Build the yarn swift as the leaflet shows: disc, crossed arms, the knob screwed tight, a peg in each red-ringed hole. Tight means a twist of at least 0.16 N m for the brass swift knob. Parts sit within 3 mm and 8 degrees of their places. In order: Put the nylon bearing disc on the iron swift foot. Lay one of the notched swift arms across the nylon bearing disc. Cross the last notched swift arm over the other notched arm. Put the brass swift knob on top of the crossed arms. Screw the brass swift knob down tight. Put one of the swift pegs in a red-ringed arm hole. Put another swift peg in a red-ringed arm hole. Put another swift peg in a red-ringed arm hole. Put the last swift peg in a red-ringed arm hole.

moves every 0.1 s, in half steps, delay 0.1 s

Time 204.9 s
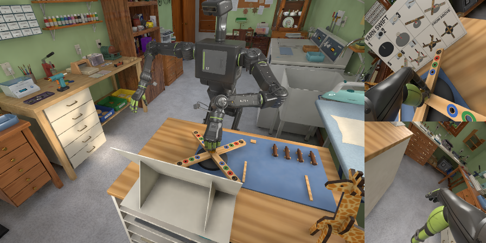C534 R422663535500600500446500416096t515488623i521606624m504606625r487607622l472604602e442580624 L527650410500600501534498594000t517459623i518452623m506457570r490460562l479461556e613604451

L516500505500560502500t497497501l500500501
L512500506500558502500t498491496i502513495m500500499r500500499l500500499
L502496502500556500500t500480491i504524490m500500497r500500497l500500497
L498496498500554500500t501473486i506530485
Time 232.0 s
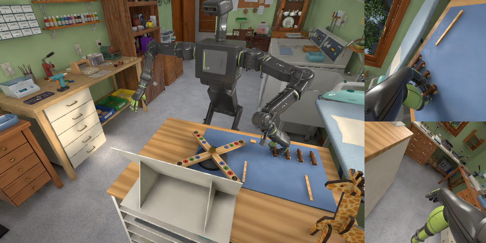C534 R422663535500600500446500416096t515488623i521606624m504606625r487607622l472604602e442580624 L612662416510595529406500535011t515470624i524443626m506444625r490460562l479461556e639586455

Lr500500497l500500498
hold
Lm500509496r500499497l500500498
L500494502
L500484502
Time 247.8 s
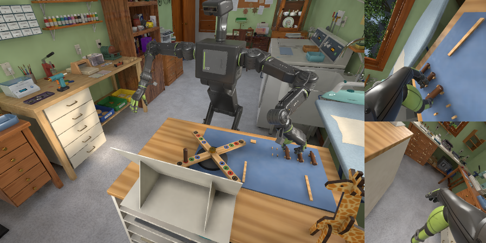C534 R422663535500600500446500416096t515488623i521606624m504606625r487607622l472604602e442580624 L625655411511595529406500535035t515478624i524428626m506429625r490460566l478461559e647590461

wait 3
L500496502
hold
L500498502
hold
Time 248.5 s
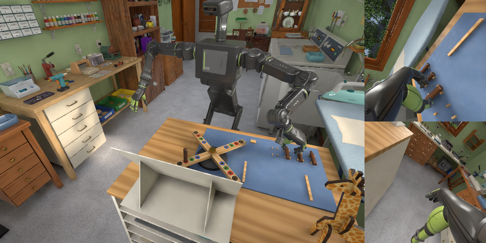C534 R422663535500600500446500416096t515488623i521606624m504606625r487607622l472604602e442580624 L625655411511595529406500535035t515478624i524428626m506429625r490460566l478461559e647590461

hold
L500500502
L500504504
L500508504
L502508502
L502508502
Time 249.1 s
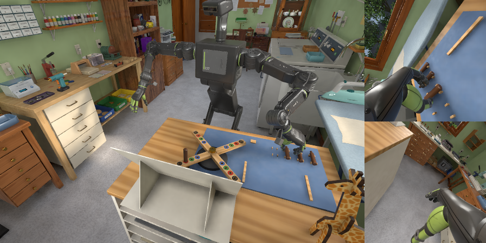C534 R422663535500600500447500416096t515488623i521606624m504606625r487607622l472604602e442580624 L625656412511595529406500535035t515478624i524428626m506429625r490460566l478461559e647591461

L500510502
L500510502
L502510502
L502508502
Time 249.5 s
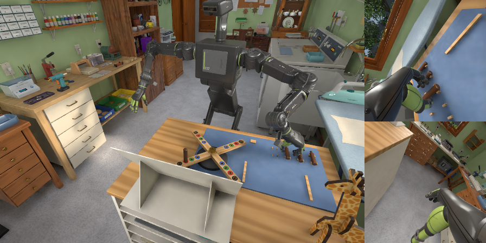C534 R422663535500600500446500416096t515488623i521606624m504606625r487607622l472604602e442580624 L625659412511595529406500535035t515478624i524428626m506429625r490460566l478461559e647592460

L502508502
L502508502
L502510502
L500508502
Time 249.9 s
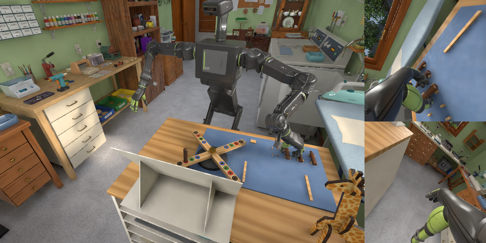C534 R422663535500600500446500416096t515488623i521606624m504606625r487607622l472604602e442580624 L625661412511595529406500535035t515478624i524428626m506429625r490460566l478461559e646592460

hold
Li500500499
Li500501499
hold
Lt500495500i500504500m500505500
hold
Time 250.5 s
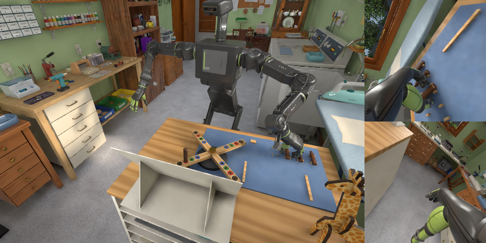C534 R422663535500600500446500416096t515488623i521606624m504606625r487607622l472604602e442580624 L625662412511595529406500535034t515478624i524429625m506429625r490460566l478461559e646593460

Lt500495500i500504500m500505500
Lt500495500i500504500m500505500
Lt500496500i500504500m500505500
Lt500496500i500504500m500505500
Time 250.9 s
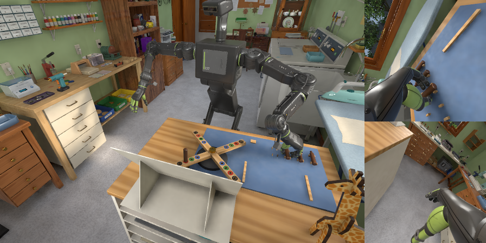C534 R422663535500600500446500416096t515488623i521606624m504606625r487607622l472604602e442580624 L625662412511595529406500535021t515471624i524435625m506436625r490460566l478461559e646593460

Lt500496500i500504500m500505500
Lt500495500i500504500m500505500
Lt500501500i500504501m501500500
Lt500498499i499500500m500502499
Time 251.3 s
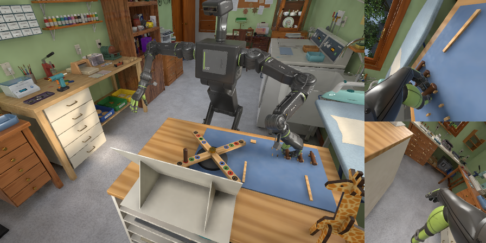C534 R422663535500600500446500416096t515488623i521606624m504606625r487607622l472604602e442580624 L625662412511595529406500535014t515469625i524439625m506440626r490460566l478461559e646593460

Lt501490497i499503499m500505498r500500499l501500499
Lt502482494i499506497m499508496r500500497l501500497
Lt502478492i499509496m499510495
Lt502479493r500500497l501500497
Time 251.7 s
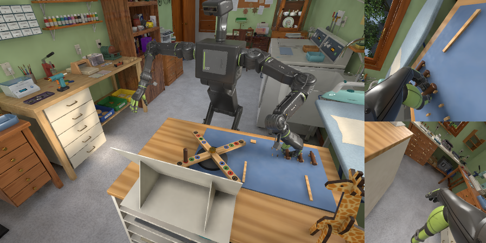C534 R422663535500600500446500416096t515488623i521606624m504606625r487607622l472604602e442580624 L625662412511595529406500535012t515467624i524440625m506441625r490460564l479460558e646593460

Lr500500497
Lr500500497l500500498
Lr500500497l500500498
hold
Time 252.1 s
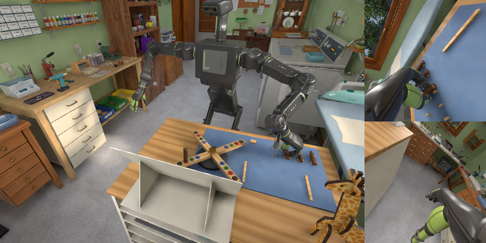C534 R422663535500600500446500416096t515488623i521606624m504606625r487607622l472604602e442580624 L625662412511595529406500535011t515467624i524440625m505442625r491460560l479460554e646593460

Lr500499498l500499498
hold
hold
L504498500m500509496r499499498l500499498
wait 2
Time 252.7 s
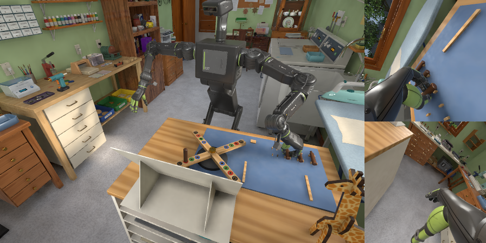C534 R422663535500600500446500416096t515488623i521606624m504606625r487607622l472604602e442580624 L625662412511595529406500535011t515467624i524440625m506442625r490459557l478459551e646593460

L504488502r500498499
L502474502
L502460500498500500500
L498452498496502502500
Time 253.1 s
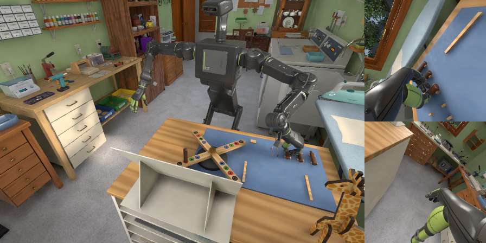C534 R422663535500600500446500416096t515488623i521606624m504606625r487607622l472604602e442580624 L625659412511595529406500535000t516456621i523445623m506447623r490457556l478459551e647592461

L484452495492504508500t501493497i499504499m500504499
L472458491488506512500t499507504i501497503m501499503r500503510l501502509
L478474495490506508500t499506504i501498503m501500503
Lt499503503i501501502m500502502r500501508
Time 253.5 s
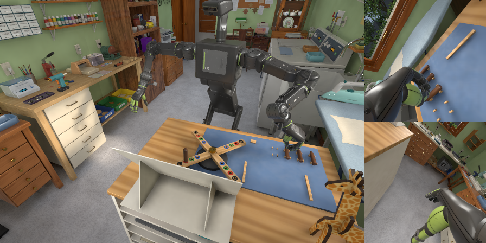C534 R422663535500600500446500416096t515488623i521606624m504606625r487607622l472604602e442580624 L621650410506597522408497538000t516457623i523443625m506448624r490460561l479460556e649589461

L500498500t499498501i500505500l500500502
Lt500498500i500506500m500501500
Lt501491497i499505498m500505498r500500499l500500499
Lt501485494i498507497m499508496r500500497l500500497
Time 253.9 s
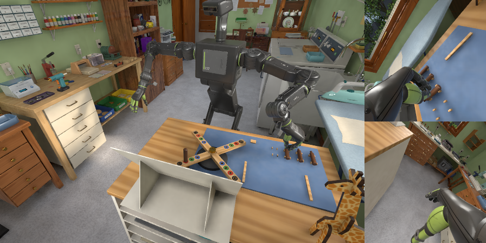C534 R422663535500600500446500416096t515488623i521606624m504606625r487607622l472604602e442580624 L621649410506597522408497539000t515458625i524447626m506449626r490460566l479461560e649589462

Lt501484494i498507497
Lt501487495i499506497m499506496r500500498l501500498
L502500502t501496498i500500499m500499498l501500500
L504502504t500511501i501489501m501489501r500500502l500500502
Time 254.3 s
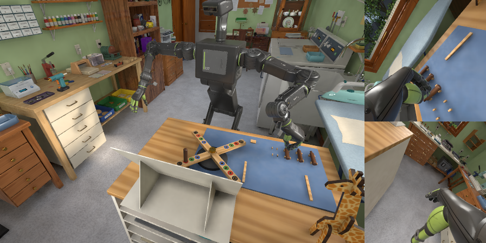C534 R422663535500600500446500416096t515488623i521606624m504606625r487607622l472604602e442580624 L620649410506597522408497539000t515455624i524449625m505450625r490460563l479461557e649589462

L508506506500498498500t500521501i501482501m501485500
L510508506502496498500t500521501i500487500m501483501r500500502
L510510506502496498500t500513500i499490499m500488500r500500502l500500501
L512510508502498498500
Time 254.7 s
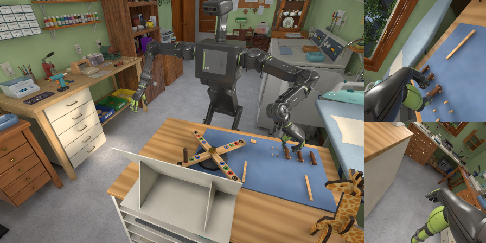C534 R422663535500600500446500416096t515488623i521606624m504606625r487607622l472604602e442580624 L622651410506597523407498537027t515475624i524433625m506432625r490460565l479461559e649589462

L512510508502498496500
L510510506502496496500
L508512506
L508514506
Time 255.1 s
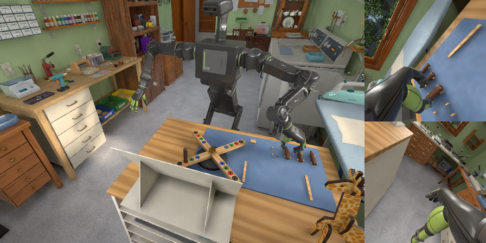C534 R422663535500600500446500416096t515488623i521606624m504606625r487607622l472604602e442580624 L624653411508597524406499535034t515478624i524429625m506428625r490460566l479461559e649590462

L506512504
L502510502
L500508502
L500506502
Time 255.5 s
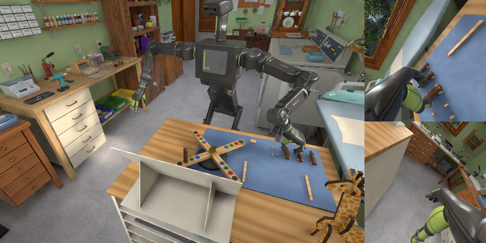C534 R422663535500600500446500416096t515488623i521606624m504606625r487607622l472604602e442580624 L625657412508597524406499535034t515478624i524429625m506428625r490460566l479461559e650591462

hold
hold
L502498502500498500500
hold
hold
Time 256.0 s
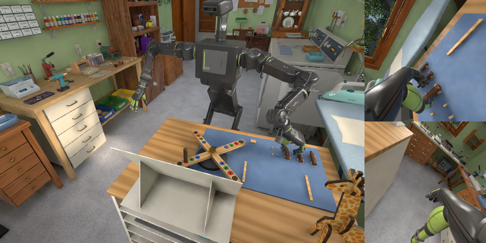C534 R422663535500600500446500416096t515488623i521606624m504606625r487607622l472604602e442580624 L625657412508597524406500534034t515478624i524429625m506428625r490460566l479461559e649591462

hold
L500502500
L500506502
L502510502
L502510502
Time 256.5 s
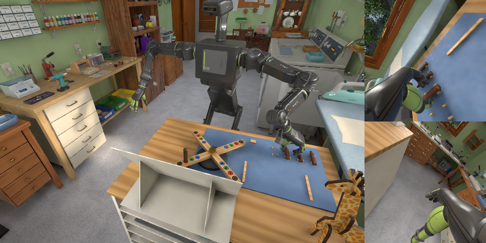C534 R422663535500600500446500416096t515488623i521606624m504606625r487607622l472604602e442580624 L625658412508597524406500534034t515478624i524429625m506428625r490460566l479461559e649592462

L502510502
L500508502
L500506502
L500506502
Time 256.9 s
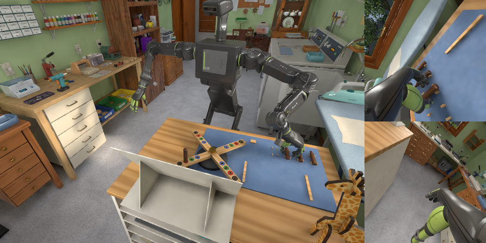C534 R422663535500600500446500416096t515488623i521606624m504606625r487607622l472604602e442580624 L625661412508597524406500534034t515478624i524429625m506428625r490460566l479461559e649592462

L502504502
L502502502
L502502500
hold
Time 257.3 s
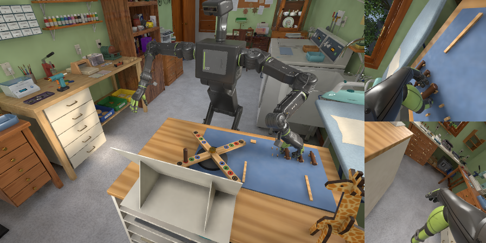C534 R422663535500600500446500416096t515488623i521606624m504606625r487607622l472604602e442580624 L625662412508597524406500534034t515478624i524429625m506428625r490460566l479461559e648593462

L500500502i500500501
L500502502
L502498502
hold
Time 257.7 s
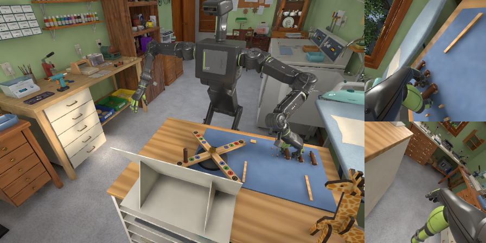C534 R422663535500600500446500416096t515488623i521606624m504606625r487607622l472604602e442580624 L625662412509597524406500534034t515478624i524429626m506428625r490460566l479461559e648593462

L502500500
hold
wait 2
L500500502496500498500t500497500i501504500m500504500
L498502502494500494500t500495500i500506500m500505500
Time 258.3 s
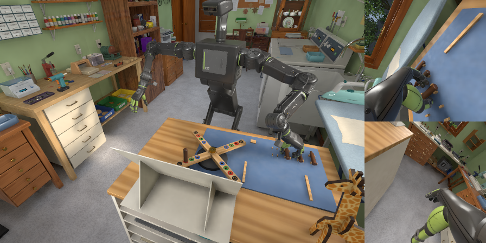C534 R422663535500600500446500416096t515488623i521606624m504606625r487607622l472604602e442580624 L625662412509597524406500534034t515478624i523429626m506429625r490460566l479461559e648593462

L498502502494500492500i500506500m500505500
L496502502494500494500t500496500i500507499m500505500
Lt500496500i500508499m500505500
L498502502498500498500t500496500i500507500m500505500
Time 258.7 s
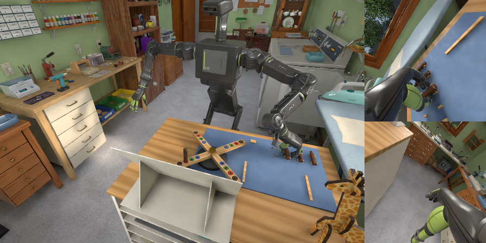C534 R422663535500600500447500416096t515488623i521606624m504606625r487607622l472604602e442580624 L625662412513597519406506534021t515472624i524436625m506435625r490460566l479461559e648594461

Lt500496500i500505500m500505500
Lt501496500i500506500m500505500
L502502502t501495500i500502499m500503500
L502502502t501495499i499504499m500502499r500500499
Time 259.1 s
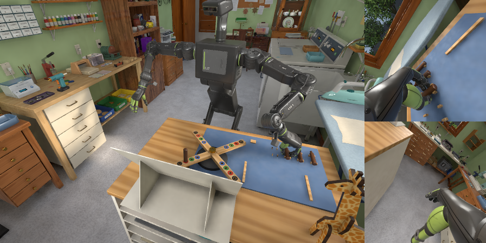C534 R422663535500600500446500416096t515488623i521606624m504606625r487607622l472604602e442580624 L625662412514597518406507533015t514470625i524441626m506440626r490460566l479461559e647594461

Lt501491497i499505498m500503498r500500497l500500498
Lt501489497i499507498m500505498l501500497
Lm500504498r500500497
Lt501489497i499507498m500506498r500500497l501499498
Lr500500497l500500498
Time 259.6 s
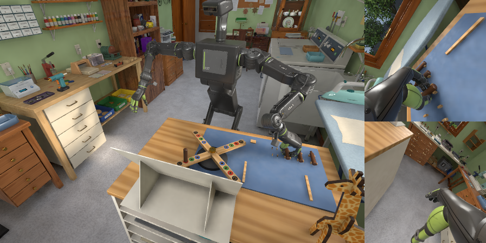C534 R422663535500600500446500416096t515488623i521606624m504606625r487607622l472604602e442580624 L625662412514597518406507533013t515469624i524441626m506441626r490460563l479461557e648594461

hold
Lr500500497l500500498
hold
Lr500499497l500499498
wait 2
L500498502r499499499l500499498
L500496502
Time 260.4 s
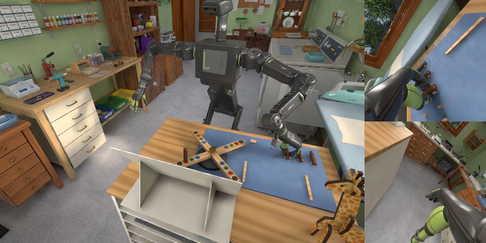C534 R422663535500600500446500416096t515488623i521606624m504606625r487607622l472604602e442580624 L625662412514597518406507533013t515469624i524441626m507441626r491459557l479459552e647594461

L500490502t501491498m499505498r499499499l500499499
L500484502t501492498i499505498m499504498r500499500
L500480502l500500501
L502480502
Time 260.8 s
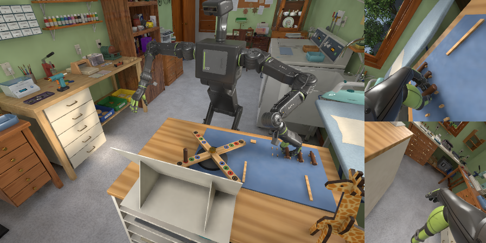C534 R422663535500600500446500416096t515488623i521606624m504606625r487607622l472604602e442580624 L625660412514597519406507534013t515470625i524442626m506441626r490458557l478458551e648593462

L502478502i499505499
L502476502
L500474500
L498474500498502502500
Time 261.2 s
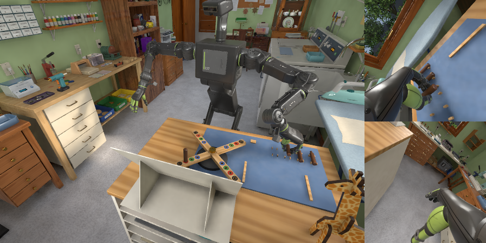C534 R422663535500600500446500416096t515488623i521606624m504606625r487607622l472604602e442580624 L625656412514597519406507534013t515470625i524441626m506441625r490458557l478458552e649592462

L490472498494504506500
L482472493490506510500
L470472489486508514500
L462472487483510519500
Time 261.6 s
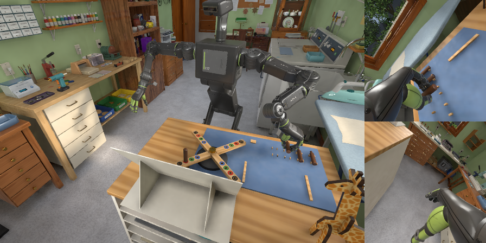C534 R422663535500600500446500416096t515488623i521606624m504606625r487607622l472604602e442580624 L621650410509599513407504537013t515470625i524441626m506441625r490458557l478458552e650590463

L457470485481512521500
L457470483481512521500
L459472483481512521500
L459474485481512521500
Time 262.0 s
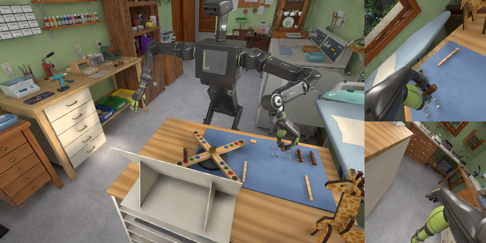C534 R422663535500600500446500416096t515488623i521606624m504606625r487607622l472604602e442580624 L611645406495600499411496544013t515470625i524441626m506441625r490458557l478458552e652588464

L459472485481512521500
L459472483481512521500
L459474483481512521500
L459474483481512521500
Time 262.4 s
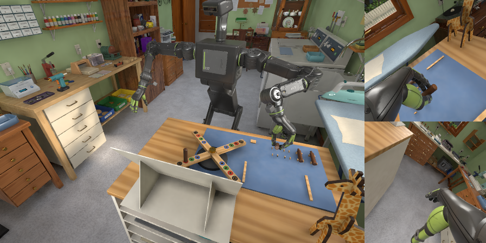C534 R422663535500600500446500416096t515488623i521606624m504606625r487607622l472604602e442580624 L602639402479597486416490553013t515470625i524441626m506441625r490458557l478458552e654587465

L459474483481512521500
L459474483481512521500
L457474485479512521500
L459476485479512521500
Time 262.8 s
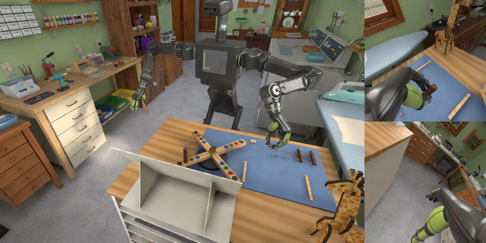C534 R422663535500600500446500416096t515488623i521606624m504606625r487607622l472604602e442580624 L592634397464590476423486562013t514470625i524441626m506441625r490458557l478458552e655587466

L459482485481512521500
L459490483481512521500
L457494481481512521500e498500498
L457496481481512521500
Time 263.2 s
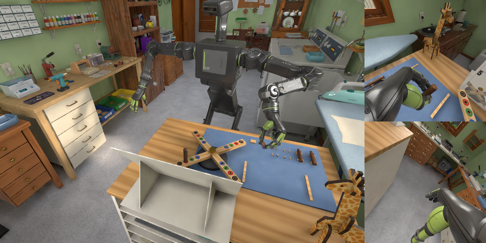C534 R422663535500600500446500416096t515488623i521606624m504606625r487607622l472604602e442580624 L582630393448579467431485571013t514470625i524441626m506441625r490458557l478458552e656587467

L459496481479512521500
L459500481479512521500t501490497i499506498
L459498481481512521500t501489497
L457498481481512521500t501488497i498507498m500504498r500499499l501500499
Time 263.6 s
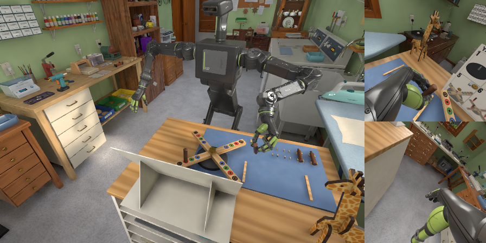C534 R422663535500600500446500416096t515488623i521606624m504606625r487607622l472604602e442581624 L572630389434565462440486579013t514469624i524442626m506441625r490458557l478458552e655589466

L459496481481512521500
L457496483481512521500t502490497i499506498
L459496481481510521500t502489497m500505498
L457498481481512521500
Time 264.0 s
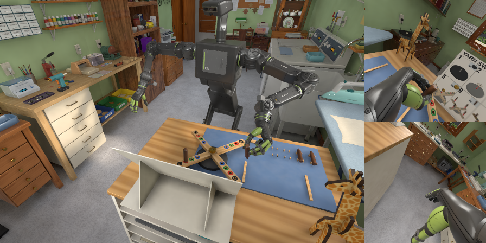C534 R422663535500600500446500416096t515488623i521606624m504606625r487607622l472604602e442581624 L562629384422548460450489586013t514469624i524442626m506441625r490457556l479458551e652593464

L457498481479512521500
L459500481479512521500
L461504483483510519500e470562503
L467512485485508517500e468572509
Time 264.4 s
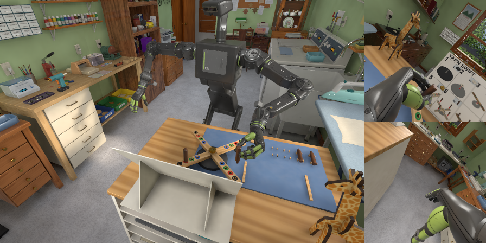C534 R422663535500600500446500416096t515488623i521606624m504606625r487607622l472604602e442581624 L554628381414533462458495591013t514469624i525442626m506441625r490457556l479458551e647601463

L482526491490506510500e472566515
L494534496e481554517
L502530500498500502500t502490498m500504499
L502524502t502492498i498505498m500503499
